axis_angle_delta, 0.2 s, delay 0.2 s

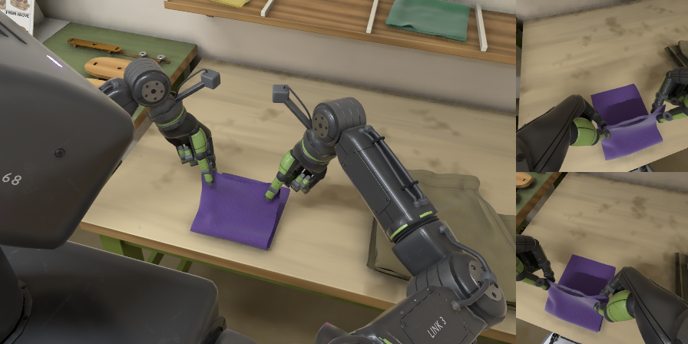R 517 -87 83, -42 46 -78, 87 -5 -49, 0, tips 14 38 125, 16 53 126, 6 45 62, -10 43 56, -22 42 51. L 521 37 84, -41 -46 -79, -87 -5 49, 0, tips 15 -40 126, 18 -54 126, 6 -45 63, -11 -43 56, -22 -42 51. Base. Camera -74 -209 696, 71 18 -68, 28 -96 3

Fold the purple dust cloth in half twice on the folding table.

right position: 2.0 -0.3 -1.8; rotation: -0.16 -0.99 -0.01 1.1; gripper: 0.0; thumb: 0.2 1.4 -0.5; index: 0.3 -1.3 -0.5; middle: 0.0 0.0 0.1; ring: 0.0 -0.1 -0.1; little: 0.0 0.0 0.0
left position: 2.0 0.0 -1.8; rotation: -0.30 -0.90 0.33 0.7; thumb: 0.2 -1.5 -0.5; index: 0.1 1.5 -0.6; middle: 0.0 0.0 0.0; ring: 0.0 0.0 0.0; little: 0.0 0.0 0.0
base: 0.0 0.0 0.0
